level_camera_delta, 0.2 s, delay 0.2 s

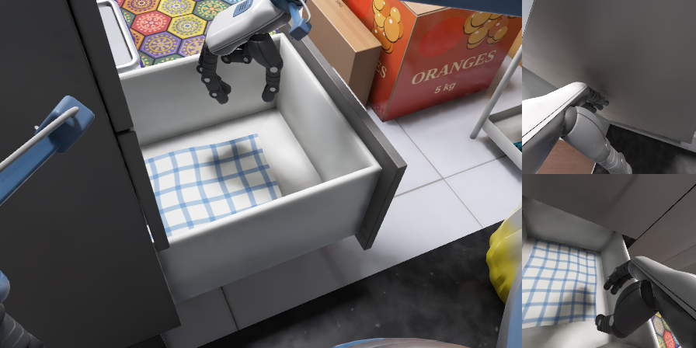R -19 587 628, 10 99 -1, -98 10 19, 61, tips 21 25 176, 34 107 178, 9 108 178, -14 57 94, -30 55 85. L -243 382 126, 0 100 0, 93 0 -37, 136, tips 21 16 175, 30 -149 177, 6 -149 178, -18 -150 173, -40 -147 146. Camera 911, 1 80 60, 100 -2 0

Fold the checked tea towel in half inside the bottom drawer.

R499554462503533505501t500500500i500500500m500500500r500500500l500500500 L500500500
